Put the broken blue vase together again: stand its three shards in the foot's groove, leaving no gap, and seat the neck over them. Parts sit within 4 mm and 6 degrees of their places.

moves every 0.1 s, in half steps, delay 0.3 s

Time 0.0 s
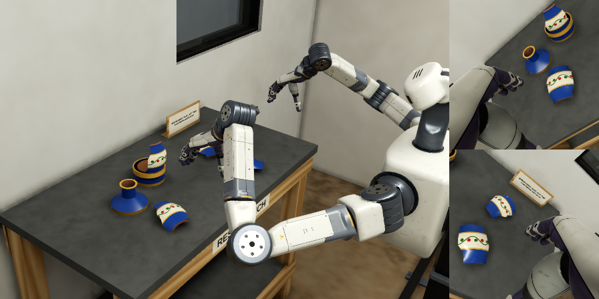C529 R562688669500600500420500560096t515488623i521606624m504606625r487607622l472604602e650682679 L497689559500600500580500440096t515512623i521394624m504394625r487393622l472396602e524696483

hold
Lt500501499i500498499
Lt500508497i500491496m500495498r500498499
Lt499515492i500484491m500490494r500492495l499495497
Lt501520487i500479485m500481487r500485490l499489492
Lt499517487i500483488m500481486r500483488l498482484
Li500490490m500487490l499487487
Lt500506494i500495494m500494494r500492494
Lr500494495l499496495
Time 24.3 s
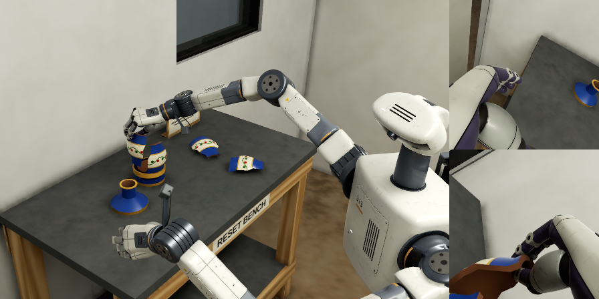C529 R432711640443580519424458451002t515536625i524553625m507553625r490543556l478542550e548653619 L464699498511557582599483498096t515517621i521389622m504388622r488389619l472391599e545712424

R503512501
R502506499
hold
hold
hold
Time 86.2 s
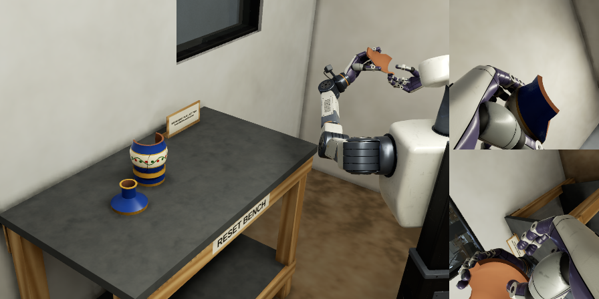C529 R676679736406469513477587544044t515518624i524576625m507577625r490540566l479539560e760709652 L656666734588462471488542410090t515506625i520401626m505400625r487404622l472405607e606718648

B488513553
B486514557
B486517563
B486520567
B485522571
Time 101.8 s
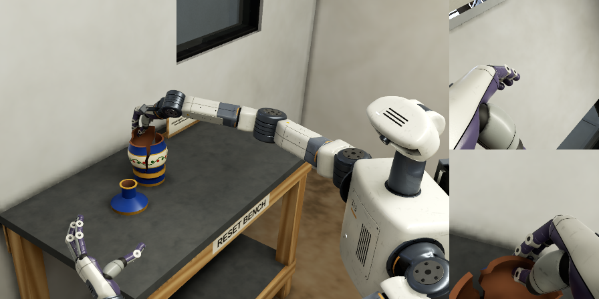C529 R433716660468594509440472575002t515536624i525551625m506555625r490543556l478542551e545686620 L450674464525462589591541493096t516522617i521384618m504383619r487383616l472386595e539721424

hold
hold
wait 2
R500504500500502500500
R500510500
R501512497501502502500
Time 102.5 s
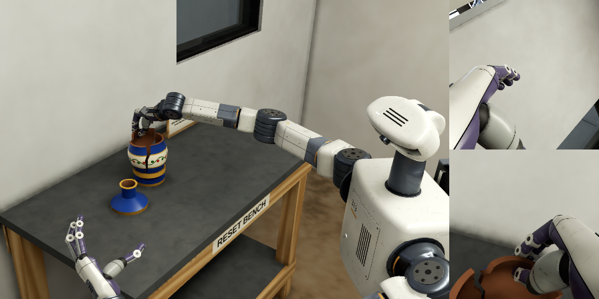C529 R433718660467594509439472575002t515536624i525551625m506555625r490543556l478542551e546686620 L450674464525462589591541493096t516522617i521384618m504383619r487383616l472386595e539721424

R502510495
R504506494503500503500
R505504496503500503500
R505502496503500503500
R505502496503500503500
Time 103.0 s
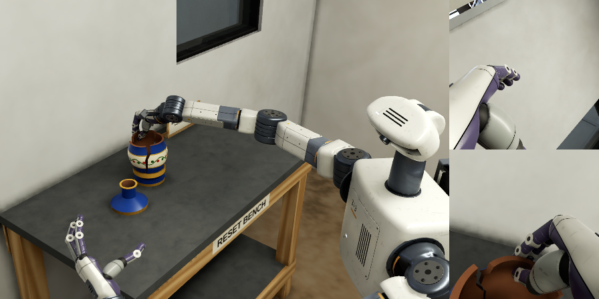C529 R433720659467594510441471575002t515536624i525551625m506555625r490543556l478542551e546687621 L450674464525462589591541493096t516522617i521384618m504383619r487383616l472386595e539721424

hold
hold
hold
Rt504512496i497493497m500497499
Rt501504499i499498499m500499500
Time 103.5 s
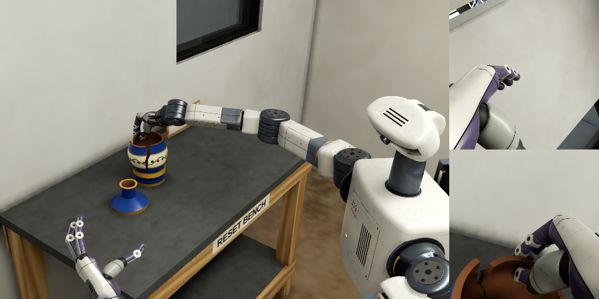C529 R434721659464593512442468574002t515536624i525551625m506555625r490543556l478542551e549688622 L450674464525462589591541493096t516522617i521384618m504383619r487383616l472386595e539721424

Rt500499500i500501500m500501500
Rt500497500i501503500m500503500
Rt500496500i500503500m500503500
Rm500503500
Rt501500500i500504500m500501500r500500501l500500501
Rt500502500i500505500m500501500r500498504l500498504
Rr500499504l500499503
R502500499i499502500r500498506l501498505
